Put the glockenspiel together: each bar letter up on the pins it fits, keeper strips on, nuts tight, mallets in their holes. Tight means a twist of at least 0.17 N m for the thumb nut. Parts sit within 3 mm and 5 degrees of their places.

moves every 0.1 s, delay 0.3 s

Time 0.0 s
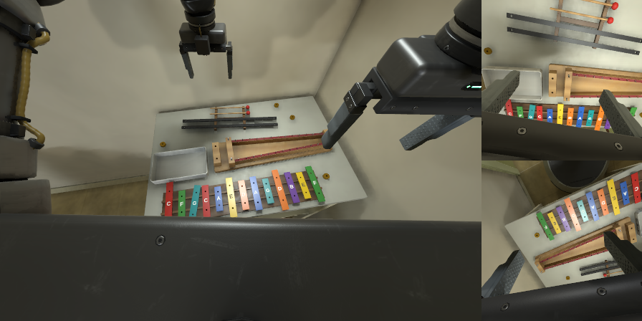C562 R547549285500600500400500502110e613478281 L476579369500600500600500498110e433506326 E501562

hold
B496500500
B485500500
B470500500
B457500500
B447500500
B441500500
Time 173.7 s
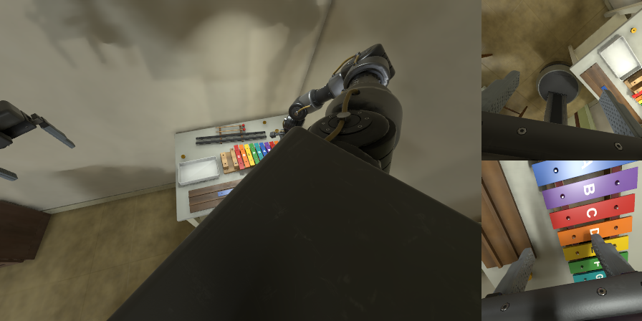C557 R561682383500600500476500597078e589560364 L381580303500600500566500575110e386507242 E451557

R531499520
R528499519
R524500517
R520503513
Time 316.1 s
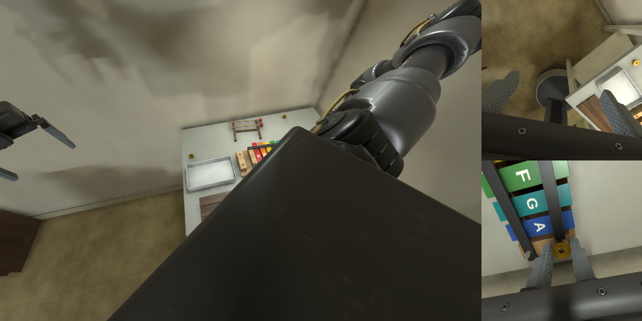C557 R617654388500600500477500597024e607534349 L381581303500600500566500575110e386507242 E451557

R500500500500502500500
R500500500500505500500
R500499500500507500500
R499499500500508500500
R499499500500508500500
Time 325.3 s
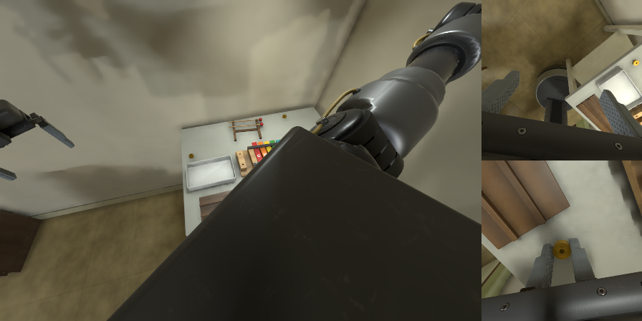C557 R613666341500600500507500600024e610533345 L381580303500600500566500575110e386507242 E451557

R501483506500498500500
R503482511500495500500
R504482519500492500500
R504481524500491500500
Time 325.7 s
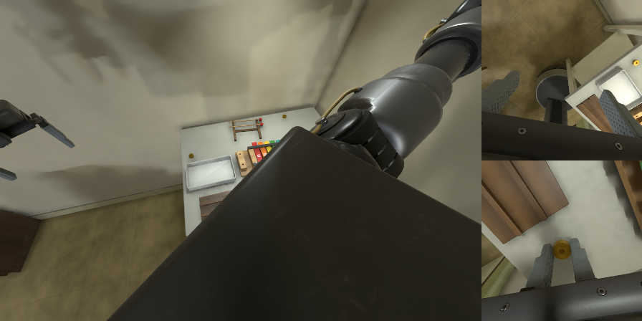C557 R613661341500600500507500600024e611528342 L381580303500600500566500575110e386507242 E451557

R505481528500490500500
R506482529500489500500
R506485532500488500500
R506490534501488500500
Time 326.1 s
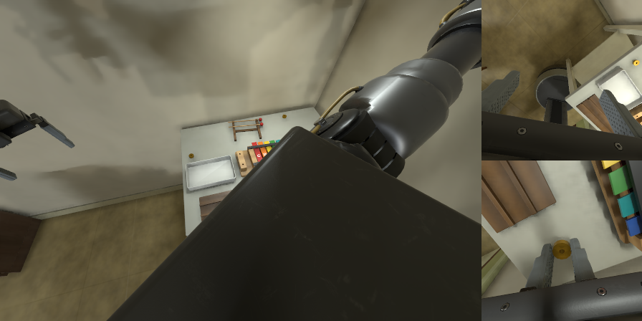C557 R615654348500600500497500600024e610521340 L381580303500600500566500575110e386507242 E451557

R505495533501489500500e498504505
R505498532500491500500
R505500528500492500500
R505501524500493500500
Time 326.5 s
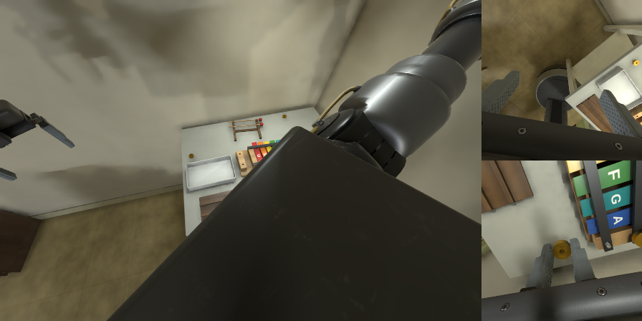C557 R617647361500600500481500598024e608518341 L381580303500600500566500575110e386507242 E451557

R503501519500494500500
R502501514501496500500
R502502507501498499500
R501503503
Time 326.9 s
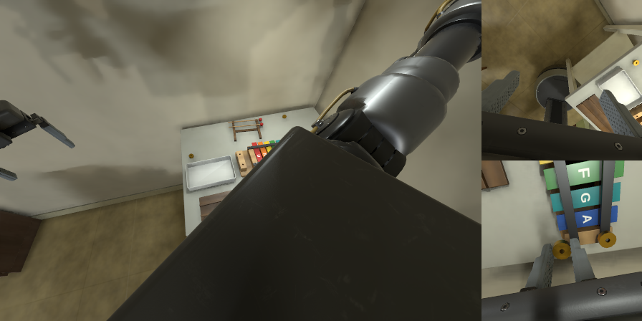C557 R619647372500600500469500595024e607521344 L381580303500600500566500575110e386507242 E451557

R500503500
R500503500
R500502499
R500502500
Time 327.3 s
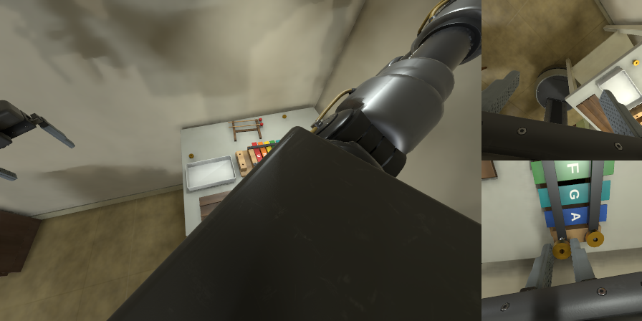C557 R620648376500600500465500594024e607523346 L381580303500600500566500575110e386507242 E451557

R500502499
hold
R500501499
hold
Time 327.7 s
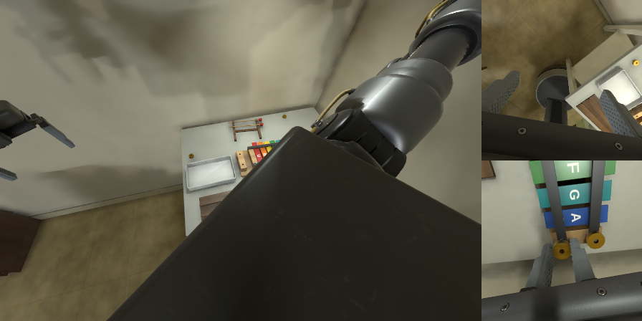C557 R620650376500600501466500594024e607524346 L381580303500600500566500575110e386507242 E451557

hold
hold
R499500500
R499501501
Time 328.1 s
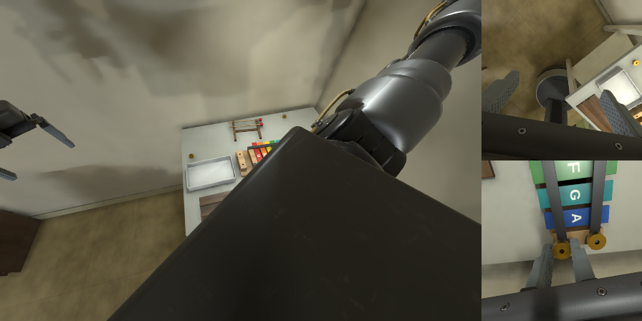C557 R620650376500600500466500594024e607525346 L381580303500600500566500575110e386507242 E451557

hold
R500501500
hold
R500501500
R500501500
hold
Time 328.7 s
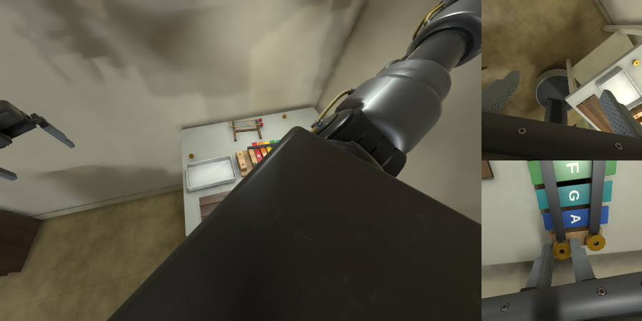C557 R620651377500600500466500594024e606525347 L381580303500600500566500575110e386507242 E451557

R500502500
R500502500
R500502500
hold
R500501500
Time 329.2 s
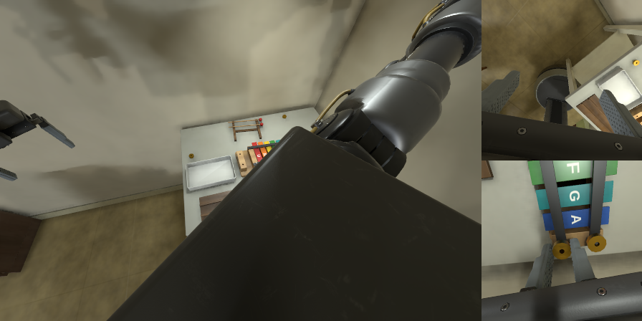C557 R620651377500600500466500594024e607526347 L381580303500600500566500575110e386507242 E451557

hold
hold
hold
R500500500
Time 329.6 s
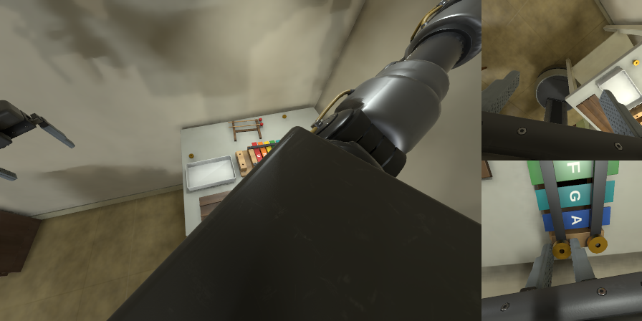C557 R620652377500600500466500594024e606526347 L381580303500600500566500575110e386507242 E451557

R500501500500503501500
R500501500500522501500
R500500501500543500500
R500500501500554500500e508504492
R500500500500556500500e509505491
R500500500500556500500e508505492
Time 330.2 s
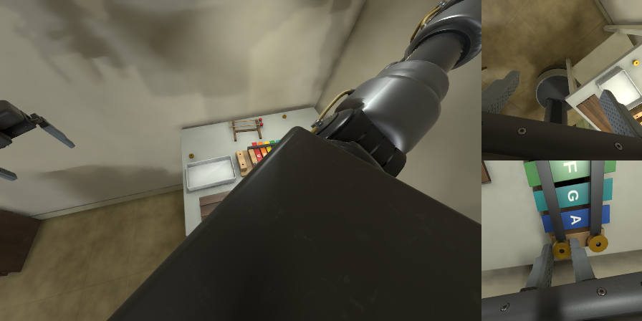C557 R620652377500600500477500597024e607527347 L381580303500600500566500575110e386507242 E451557

R500500500500557500500e507504493
R499501500500556500500e507505493
R499501500500557500500
R499500499500557500500
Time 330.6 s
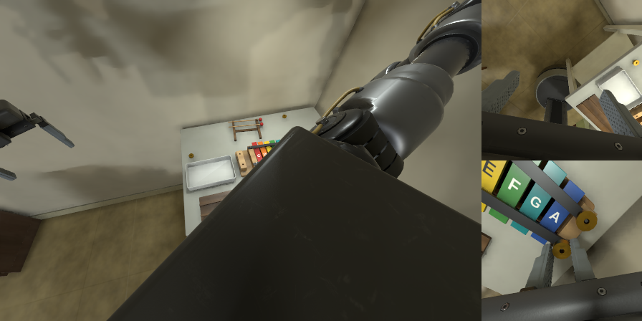C557 R620652377500600500553500585024e610528344 L381580303500600500566500575110e386507242 E451557

R499500499500557500500
R499500499500557500500
R499500499500553500500e508507492
R499500499500534500500
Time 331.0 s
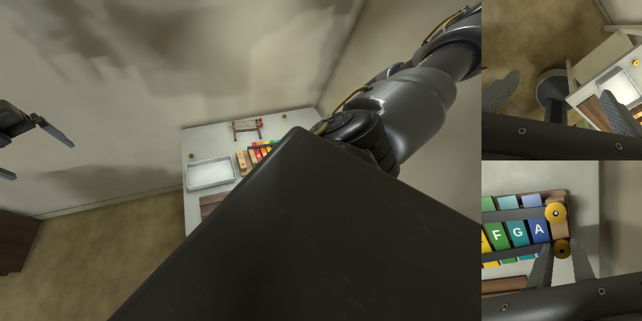C557 R620652377500600500598500521024e612530341 L381580303500600500566500575110e386507242 E451557

hold
R499500499500502500500
hold
hold
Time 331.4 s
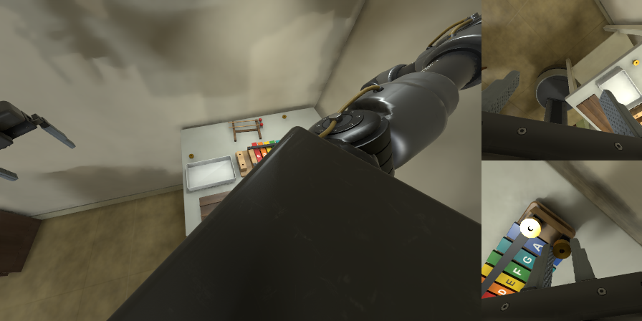C557 R620653377500600500589500454024e615533338 L381581303500600500566500575110e386507242 E451557

R498500500500500501515
R498500500500500501507
R498500500500499500500
hold
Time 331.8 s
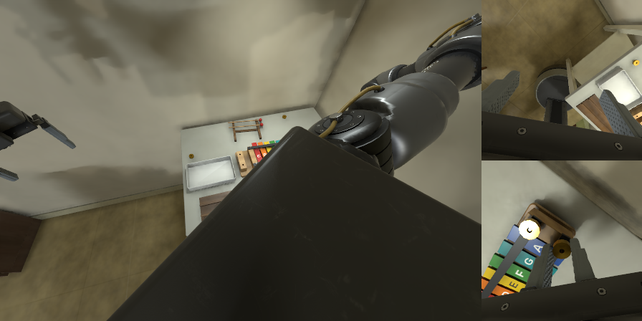C557 R620653377500600500588500452024e615533338 L381581303500600500566500575110e386507242 E451557

R500500499500487500500
R501499499500466500500
R501499499500449500500
R500499499500443500500
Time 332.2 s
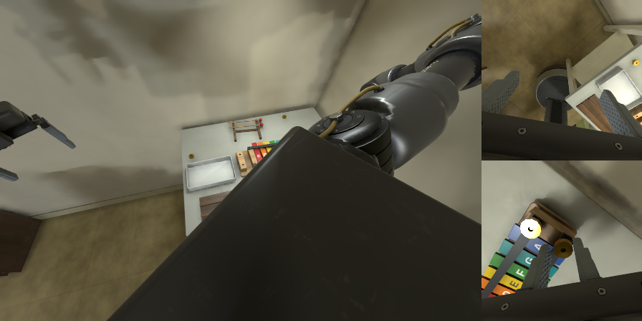C557 R619653377500600500588500453031e615533338 L381581303500600500566500575110e386507242 E451557

R499500500500442500500e494496506
R499500500500442500500
R499500500500442500500
R500499499500442500500
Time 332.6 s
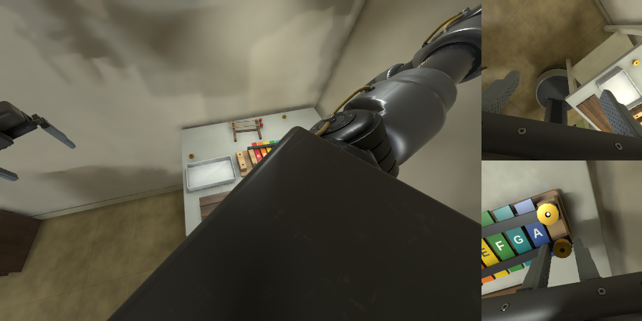C557 R620653376500600500598500522031e613530341 L381581303500600500566500575110e386507242 E451557

R499500500500442500500
R500500500500442500500e494497506
R500500500500442500500e495498506
R500500500500442500500e494498506
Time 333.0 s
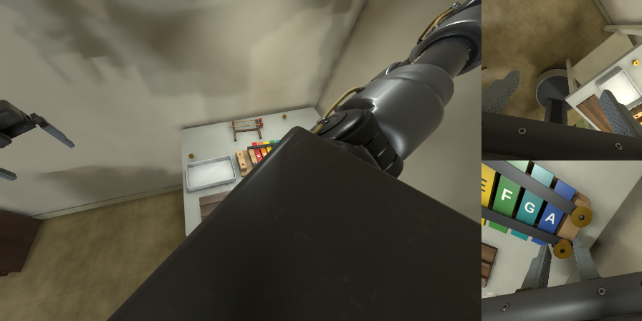C557 R619652376500600500550500586031e610528344 L381580303500600500566500575110e386507242 E451557

R500500500500454500500
R500500499500477500500
hold
hold
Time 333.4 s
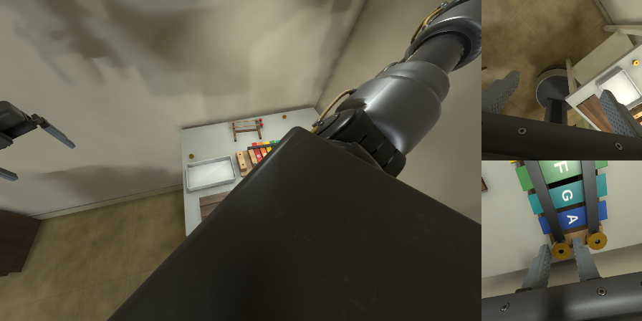C557 R619653377500600500471500596031e607527347 L381580303500600500566500575110e386507242 E451557

hold
R501500500
R501500500500500500495
R501500500
R500500500500500500495
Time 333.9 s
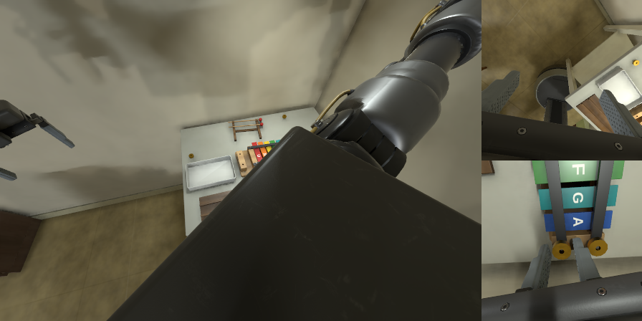C557 R619652376500600500460500592031e606527347 L381580303500600500566500575110e386507242 E451557

R500500500500500500495
hold
R500500500500500500495
R500500500500504500500
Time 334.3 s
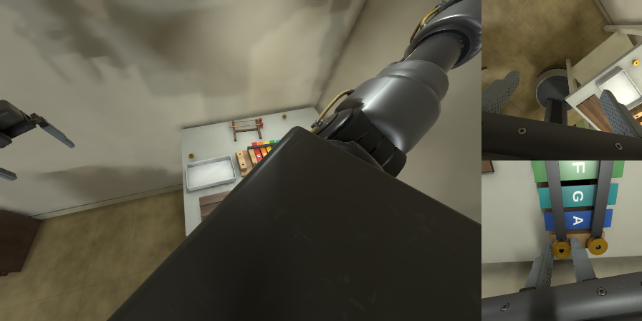C557 R620652377500600500460500592026e606527347 L381580303500600500566500575110e386507242 E451557

R500500500500523500495
R500500500500544500500
R500500500500555500504
R501500500500558500500e509504492
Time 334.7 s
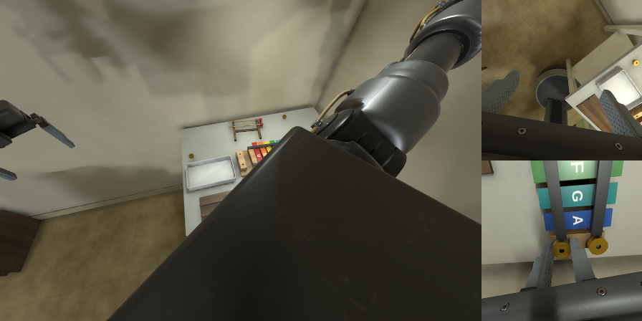C557 R620652377500600500465500594024e606527347 L381580303500600500566500575110e386507242 E451557

R501500500500558500500e509505491
R501500500500557500500e508505492
R501500500500557500500e507504492
R501500500500558500500e507504492
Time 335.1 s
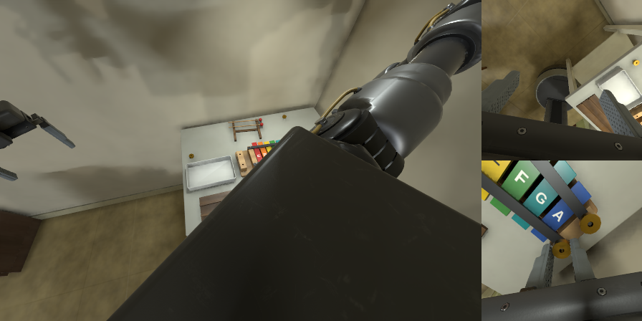C557 R620653377500600500541500591024e609528345 L381581303500600500566500575110e386507242 E451557

R501500500500559500500e508505492
R501500500500557500500e508505492
R500500500500557500500e507505492
R500499500500554500514e506506492
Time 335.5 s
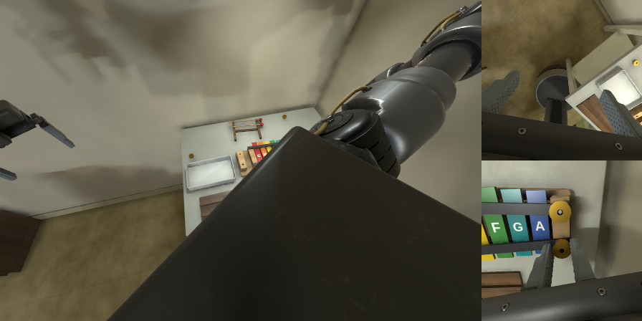C557 R620652377500600500595500532024e612530342 L381580303500600500566500575110e386507242 E451557

R500499500500536500507
hold
R500500500500502500500
hold
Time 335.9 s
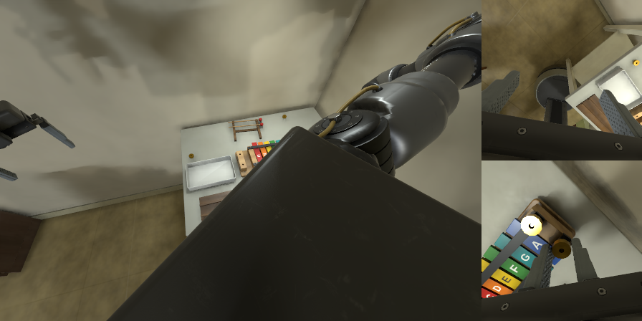C557 R620652377500600500590500456035e615532338 L381580303500600500566500575110e386507242 E451557

hold
R499500499500496500500
R500500499500477500500
R500500500500456500500
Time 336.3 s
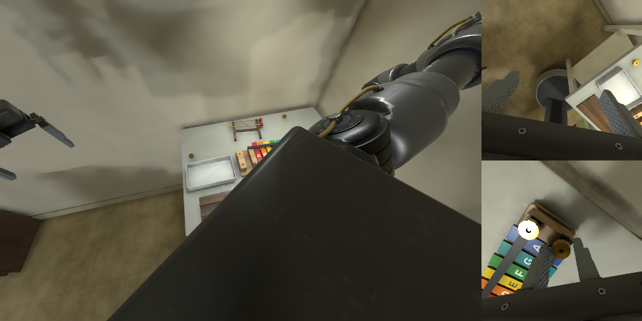C557 R620652377500600500588500452031e615532338 L381580303500600500566500575110e386507242 E451557

R500500500500444500500
R500499500500443500500e494495507
R500499500500442500500e495495505
R500500500501442500500
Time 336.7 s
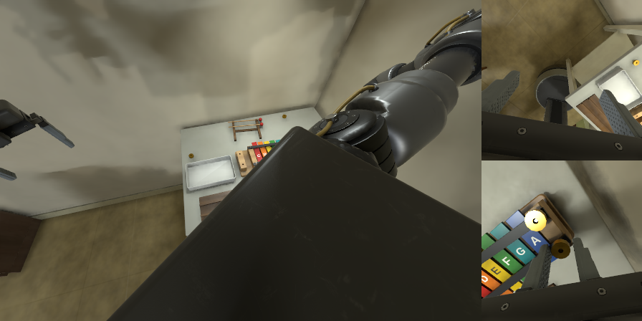C557 R620652377500600500600500491031e614531340 L381580303500600500566500575110e386507242 E451557

R500500499500443500500
R499499499500442500500
R498499500500441500500
R499500500500442500500e494497506
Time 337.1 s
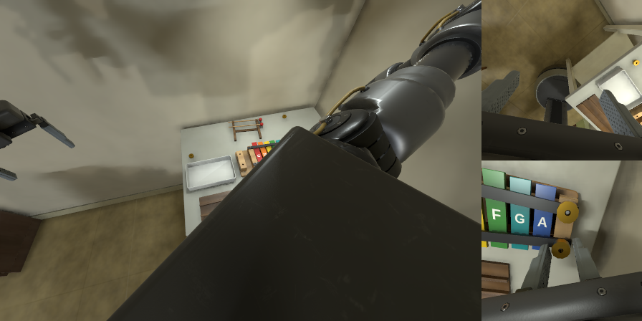C557 R620652377500600500574500567031e611529342 L381580303500600500566500575110e386507242 E451557

R500500500500442500500e495498506
R500500501500446501500e495498506
R501500500500466500500
R500500500500486500500
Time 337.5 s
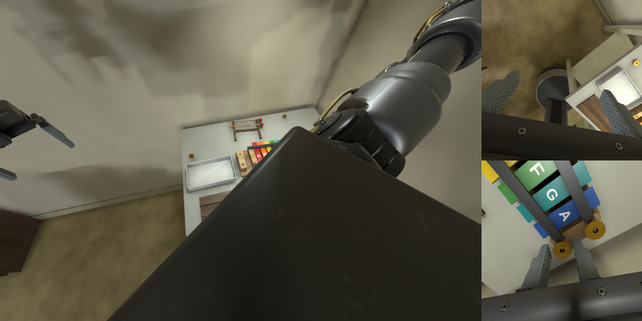C557 R620652376500600500511500599031e608527346 L381580303500600500566500575110e386507242 E451557

R499500500
R500500500500500500495
hold
R500500499500501500495
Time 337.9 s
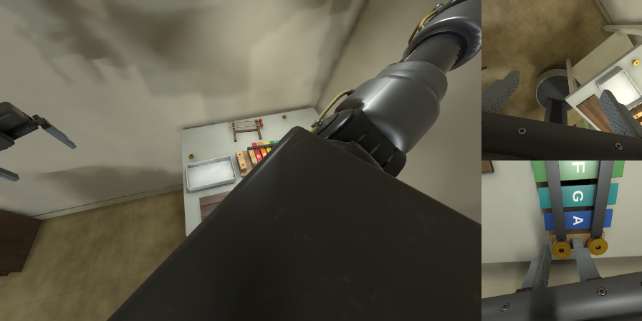C557 R620653377500600500460500592031e607528347 L381581303500600500566500575110e386508242 E451557

R500499499500500500495
R500499500
hold
R500499500500504500495
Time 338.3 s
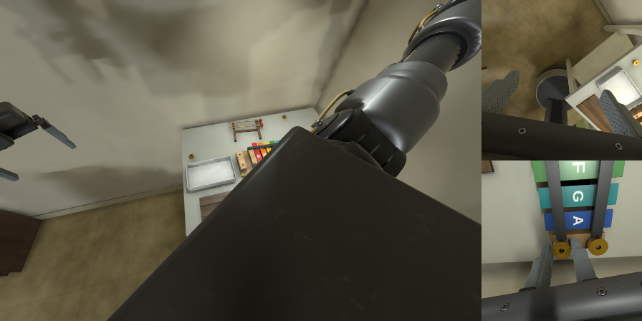C557 R620653377500600500460500592026e606528348 L381581303500600500566500575110e386508242 E451557

R500499500500523500495
R500499500500544500504
R500499500500556500500
R500499500500558500500e508503490
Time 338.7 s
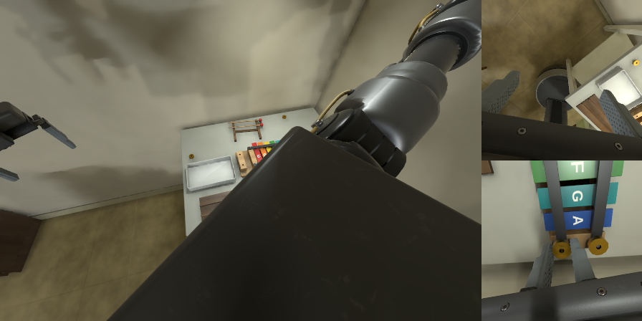C557 R620653377500600500465500594024e606528348 L381581303500600500566500575110e386507242 E451557

R500499500500558500500e509504490
R500499500500558500500e509504491
R500499500500557500500e507503492
R500499500500558500500e507504492
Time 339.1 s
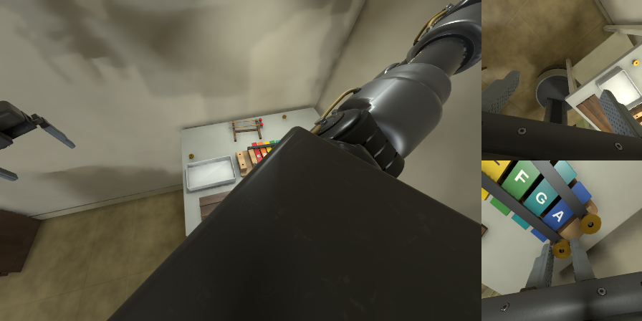C557 R620652377500600500541500591024e609528345 L381580303500600500566500575110e386507242 E451557

R500499500500558500500e507505492
R500499500500558500500e507505492
R500499500500558500500e507505492
R500499500500555500515e507505492
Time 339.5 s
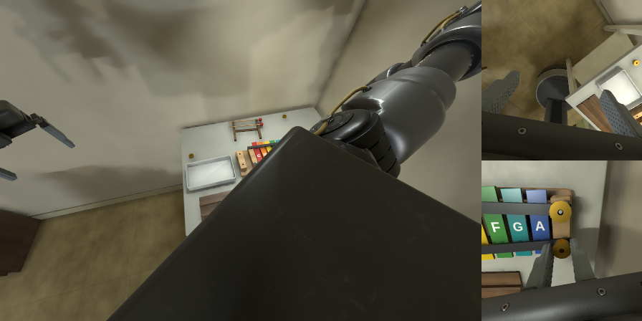C557 R620653376500600500595500533024e612530342 L381580303500600500566500575110e386507242 E451557

R500499500500536500507e505503495
Re502501497
R500499500500502500500
R500500499500500500495
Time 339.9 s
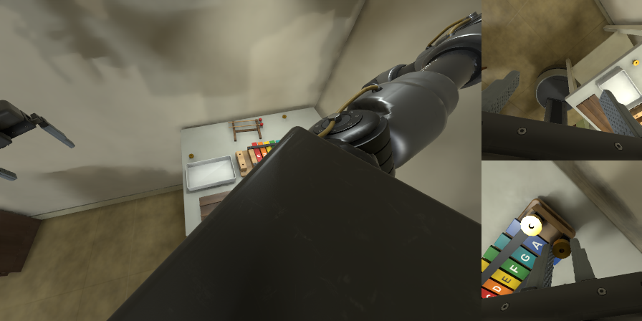C557 R620653377500600500590500457026e615532339 L381580303500600500566500575110e386507242 E451557

hold
R499500499500496500500
R499500500500477500500
R499500500500456500500
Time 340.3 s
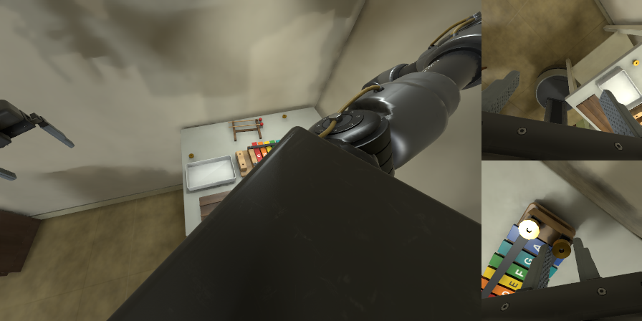C557 R620652377500600500588500452031e615532338 L381580303500600500566500575110e386507242 E451557

R500500500500445499500
R500499500500441500500e494495507
R500500500500442500503
R501500500500442500500
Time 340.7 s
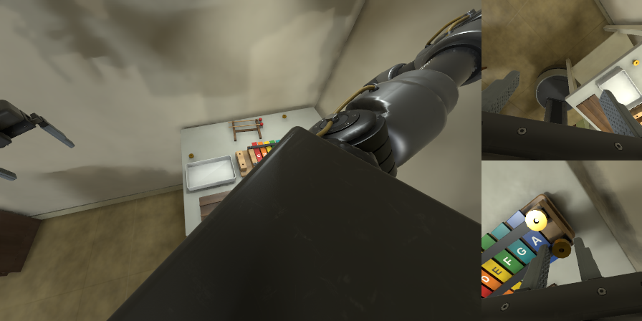C557 R620652377500600500600500491033e614531339 L381580303500600500566500575110e386507242 E451557

R500500500500442500494
R500500500500442500500
R499500500500443500500e495497506
R499500499500442500500e495498505
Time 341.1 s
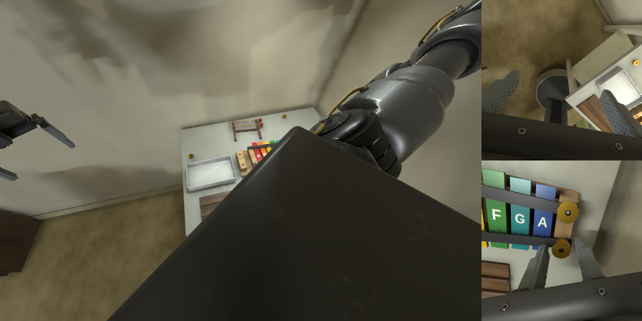C557 R620653377500600500574500567037e611529343 L381580303500600500566500575110e386507242 E451557

R500500500500442500500e494497506
R501500499500446500500
R500499501500466500500
R500501500500486500500
